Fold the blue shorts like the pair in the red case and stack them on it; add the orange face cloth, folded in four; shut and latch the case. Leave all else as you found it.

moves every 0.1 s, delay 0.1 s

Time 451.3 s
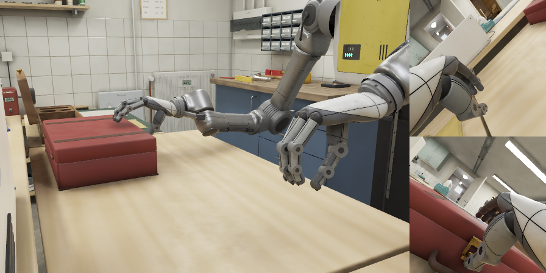C513 R447557513434567466440425470086t510499633i525601636m506602636r489602631e563562588 L538547382470594485593533518026t515470634i525428635m506428635r489428632e633459347

R509493505t499493500i500510500m500510500r500509500 L503496502t498510500i500489500m500490500r500489500
R514491507t499492499i500507499r500507500e504495515 L505495503t498511500i500489500m500489500r500489500
R516488509501500499500t499494499e503491520 L505494503t498511500i500489500m500489500r500489500
R517487510502499498500e501489522 L505494504t498511500i500490500m500489500r500490500
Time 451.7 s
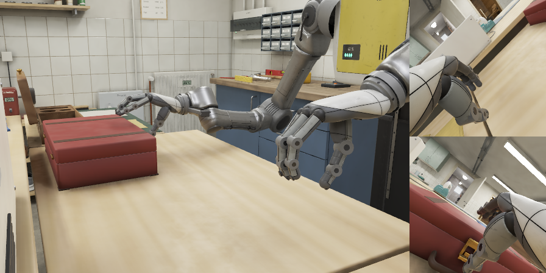C513 R451554515433567466440425470104t509492633i525611635m506612636r488612632e565561592 L539545383470594485593533518051t513483634i525415635m506415635r489415632e634458347

R517486509502499497500e498487523 L506494503t498511500i500489500m500490500r500490500
R517485508502500496500e496485524 L506494503t498510499i500489500m500490500r500489500
R517485508502500496500e496484523 L505493503t498510499i500489500m500489500r500489500
R518485508502500496500e497484522 L505494503t498511500i500490500m500489500r500489499
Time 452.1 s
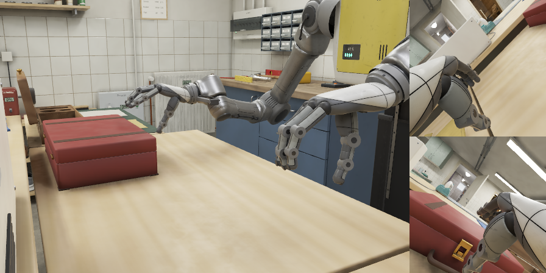C513 R459548519437571468437429468104t509490633i524611635m506612636r488613632e565556602 L541543384469594485593533518079t511496634i525401635m506402635r489401632e636457348

R518485508501500496500e496484521 L506494503t498511500i500492500m500489500r500490499
R517485509502500496500e496483520 L506493503t499508499i500493499m500491500r500491500
R517485509502500496500e496483519 L506493503i500495499m500495500r500495500
R517485509502500496500 L505494503
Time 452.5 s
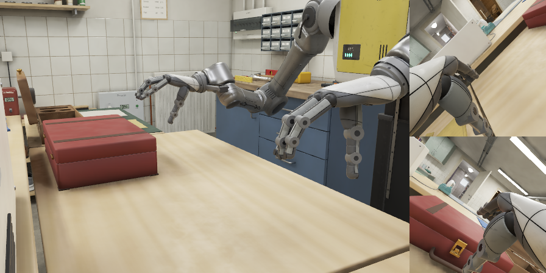C513 R466542522441575470433434466104t509490633i524611635m506612636r488613632e564549611 L543540385470594485593533518104t509509633i525390635m506388635r488387631e639456348

R517485509502500496500 L505494503t500501500i500499500
R516484508502500496500 L506493503
R516485508502500497500 L506494503
R515487507502500497500 L505495503
